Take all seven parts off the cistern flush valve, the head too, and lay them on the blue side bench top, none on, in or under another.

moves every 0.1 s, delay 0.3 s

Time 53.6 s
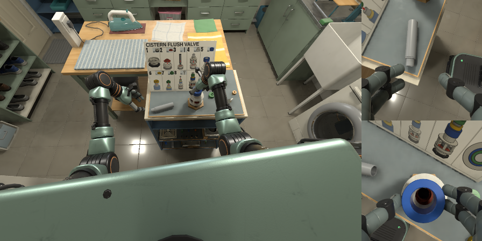C565 R524664372480594528582500557054t500464645i512536646m488536646e549621278 L449657345544588515532500405046t500532646i512468647m488469647e435621259

Rt500533486i500472492m500472492
Rt500533487
hold
R500500499
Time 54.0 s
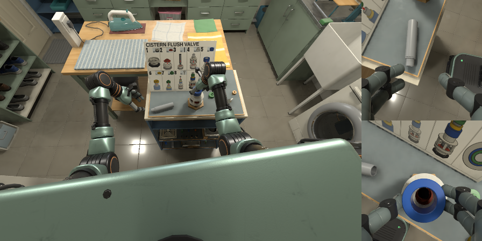C565 R524664372480594528582500557046t500469645i512533646m488533646e549621278 L449657345544588515532500405046t500532646i512468647m488469647e435621259

hold
R500498499
R500494499
R500488499
R501486499
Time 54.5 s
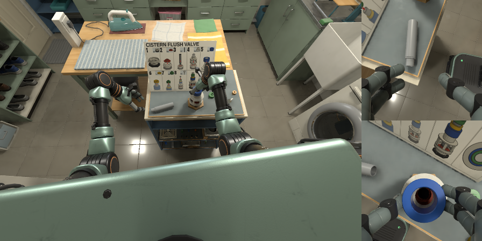C565 R524664372481594528582500557046t500470645i512533646m488533646e549621278 L449657345544588515532500405046t500532646i512468647m488469647e435622259

R501487499
R500492499
hold
hold
